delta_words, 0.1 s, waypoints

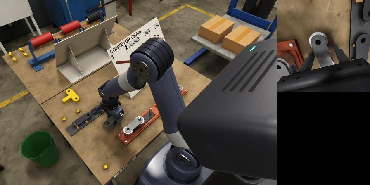R -128 836 520, 0 100 0, -79 0 62, 62. Base. Camera 858, 0 77 64, 100 0 0

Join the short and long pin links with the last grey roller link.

R down 8 near 1 tipaway 0 B500500500
